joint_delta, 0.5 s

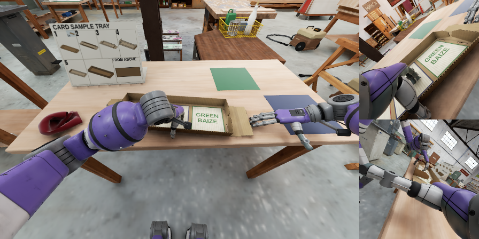R joints 98 66 -95 60 150 -73 -108, 479 -374 827, 4 26 -97, 16 95 26, 96, tips 122 2 32, 23 126 114, 4 132 119, -14 128 113. L joints 71 29 -58 122 27 -92 52, 460 27 858, -4 1 -100, -96 27 5, 80, tips 15 1 124, 22 -97 125, 4 -91 124, -13 -95 122. Torso joints 400. Base. Camera 170 3 1273, 62 3 -78, 4 -100 0

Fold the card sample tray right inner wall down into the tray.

R496507518548479529534500t500499500i500501499m500501498r500499500 L499499500487509503495506t500500500i500503500m499484501r500500500 B500500500
